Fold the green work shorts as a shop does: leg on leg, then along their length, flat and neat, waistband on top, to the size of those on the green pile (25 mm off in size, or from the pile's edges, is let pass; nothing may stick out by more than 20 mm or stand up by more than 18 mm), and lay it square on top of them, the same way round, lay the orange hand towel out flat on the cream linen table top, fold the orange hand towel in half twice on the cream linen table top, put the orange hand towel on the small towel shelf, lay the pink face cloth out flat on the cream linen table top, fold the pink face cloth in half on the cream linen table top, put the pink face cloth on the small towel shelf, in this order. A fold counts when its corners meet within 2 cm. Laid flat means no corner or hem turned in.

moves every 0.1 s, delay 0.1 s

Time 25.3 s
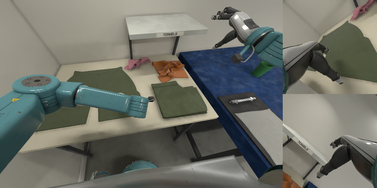C552 R580541364482560578482420557096t515488623i521606624m504606625e635538254 L477614319488598512570517431096t515512623i521394624m504394625e431554293 E492552

R495541503498495497500e491547500
R492540505498495497500e486547504
R493540507497498497500e483546505
R496542510495501495500e479544507
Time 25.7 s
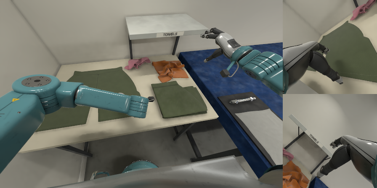C552 R578560366479564574474424559096t515488623i521606624m504606625e631558254 L477614319488598512570517431096t515512623i521394624m504394625e431554293 E492552

R504548512489504493500e476541509
R511554510482505490500e474537511
R513556502476503490500e475530511
R511551494475500491500e478522510
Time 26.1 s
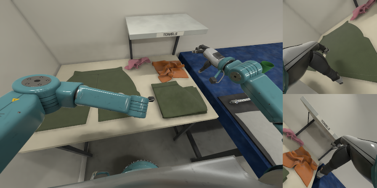C552 R581579370489576564471436571096t515488623i521606624m504606625e621575258 L477614319488598512570517431096t515512623i521394624m504394625e431554294 E492552

R507544488476497492500e482517509
R502538484478494494500e484514509
R499532482480493496500e485512508
R496525482483492497500e487509507
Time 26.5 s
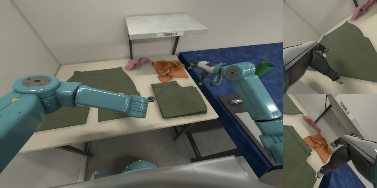C552 R584601363496595530461471587096t515488623i521606624m504606625e613584262 L477614319488598512570517431096t515512623i521394624m504394625e431554293 E492552

R495519483486491499500e489507506
R495514486489492500500e491505505
R495510490492494500500e493504504
R497506494495497500500e496502503
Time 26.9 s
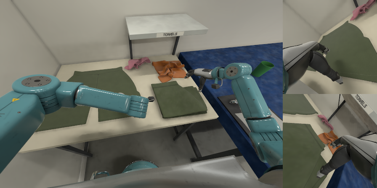C552 R581609356495599511450488586096t515488623i521606624m504606625e608587264 L477614319488598512570517431096t515512623i521394624m504394625e431554293 E492552

R499502497e499501501
R500500499e500500501
hold
R500500500500499500500
Rt500501500i500499500m500499500 Lt500499500i500501500m500501500
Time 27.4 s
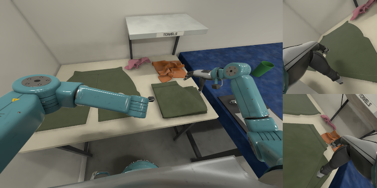C552 R581610354495600507448491585096t515488623i521606624m504606625e607588265 L477614319488598512570517431096t515512623i521394624m504394625e431554293 E492552

R499501504t500506501i500494501m500493500 L501501502501501501500t500494501i500506501m500507500
R498501510t500511501i500489501m500488500 L502503505502503502500t500489501i500511501m500512500
R495502520501500500500t500508501i500493501m500488500 L504507509503505503500t500485501i500514501m500512500
R492504529502500501500t500506500i500495500m500495500 L505509514505507504500t500487500i500512500m500512500
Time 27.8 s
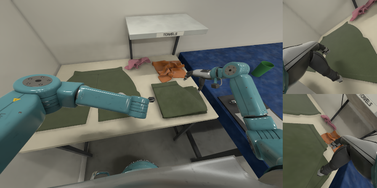C552 R580610356495600507448491585090t515494624i521599625m504600625e606587267 L477614320487598514569519430090t515506624i521401625m504400625e432554294 E492552

R490505534t500502500i500499500 L506511516507508505500t500488500i500511500m500512500
R491504535502501501500t500512501i500492501m500497500 L506511517507508505500t500497500i500501500m500501500
R491504535t500502500i500498500m500498500 L507511517507509505500t500485500i500508500m500505500
R490504535502500501500t500508500i500496500m500497500 L506511516507509505500t500497500i500503500
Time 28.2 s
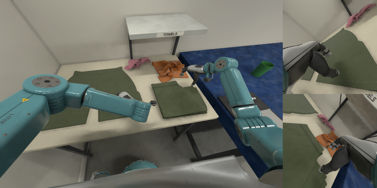C552 R577612370494599509448489585077t515501625i521593626m504594625e600585278 L480619327482595524559530425063t515492624i521414626m504413625e436555294 E492552

R492504529t500497499i500501499m500499500 L505509513506507504500t500498500i500504500m500505500
R495503520502500500500 L503506509504505503500m500503500
R497501511 L502503505502503502500
Rt500498500
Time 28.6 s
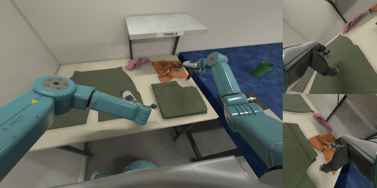C552 R574614382493599511448487584072t515504624i521591625m504591625e593581287 L482622333479592534549540422055t515488625i521418626m504417625e440556294 E492552

hold
hold
hold
L500501500e495509497
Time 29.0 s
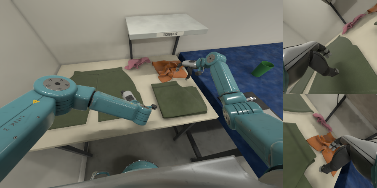C552 R573614383493599512448486584074t515502624i521592625m504591625e592581288 L482623334478591534548541422055t515488625i521418626m504418625e440556294 E492552

Le489524491
L500500500e486534485
R500500500 Le487537482
Le490537480
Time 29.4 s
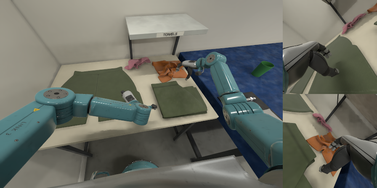C552 R573614383493599512448486584074t515502624i521592625m504591625e592581288 L482623334479592534548540422055t515488625i521418626m504418625e436565290 E492552

Le494536478
Le497534476
Le500533474
Le504532472
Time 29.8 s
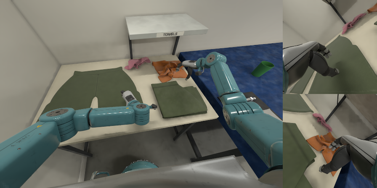C552 R573614383493599512448486584074t515502624i521592625m504591625e592581288 L482623334478592534548540422055t515488625i521418626m504418625e434580281 E492552

Le507531471
Le510528471
L500500500e507517480
Le502506492
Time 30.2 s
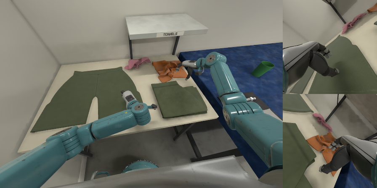C552 R573614383493599512448486584074t515502624i521592625m504591625e592581288 L482623333479592534548540422055t515488625i521418626m504418625e437593269 E492552

hold
hold
L500500500
R499500498t500505500i500495500m500496500
R498500494t500506500i500494500m500495500
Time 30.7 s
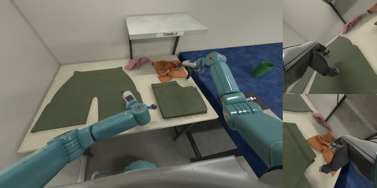C552 R573614383493599512448486584074t515502624i521592625m504591625e592581288 L482623334478591534548541422055t515488625i521418626m504418625e437594267 E492552

R496500488t500506500i500494500m500495500
R493500479t500505500i500494500m500495500
R490500473t500505500m500495500
R490500471t500507500i500495500m500498500
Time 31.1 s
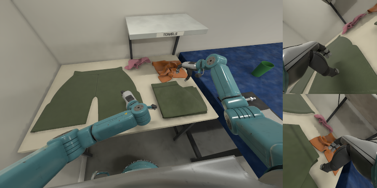C552 R571614378493599512448486584061t515508624i521585625m504586625e594584284 L482623334478591534548541422055t515488625i521418626m504418625e437594267 E492552

R490500474t500501500i500499500m500499500
R492501480t499500500m500499500
R496501488t500499500
R499500495
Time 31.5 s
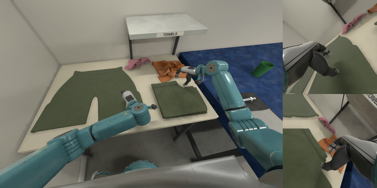C552 R567614368493599512448486584054t515513624i521581625m504583625e597589275 L482623334478591534548541422055t515488625i521418626m504418625e437594267 E492552

hold
hold
hold
B500500504
B501501513
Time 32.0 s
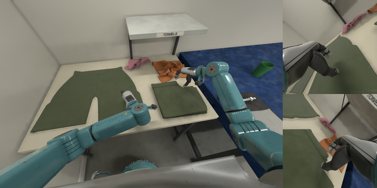C552 R567614366493599512448486584054t515512624i521581625m504582625e598589274 L482623334478591534548541422055t515488625i521418626m504418625e437594267 E492552

B501502523
B502502533
B502503543
B503503552
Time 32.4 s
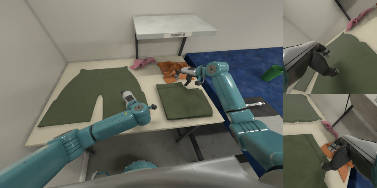C552 R567614366493599512448486584054t515512624i521581625m504582625e598589274 L482623334478591534548541422055t515488625i521418626m504418625e437594267 E492552

B503504559
B503504565
B503505570
B504505574
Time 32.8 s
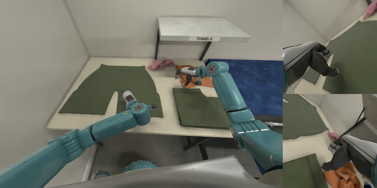C552 R567614366493599512448486584054t515512624i521581625m504582625e598589274 L482623334479591534548541422055t515488625i521418626m504418625e437594267 E492552

B504505576
B504505577
B504505577
B504505574
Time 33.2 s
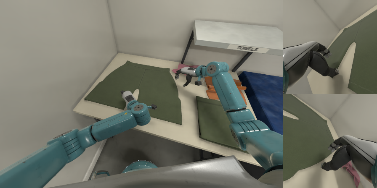C552 R567614366493599512448486584054t515512624i521581625m504582625e597589274 L482623334479591534548541422055t515488625i521418626m504418625e437594267 E492552

B503505570
R500500500 B503504566
B503504560
B503503552
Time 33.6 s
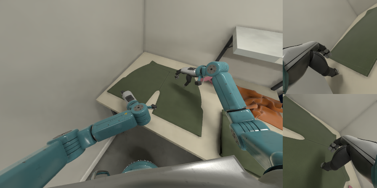C552 R567614366493599512448486584054t515512624i521581625m504582625e598589274 L482623334479591534548541422055t515488625i521418626m504418625e437594267 E492552

B502503544
B502502535
B501502525
B501501514
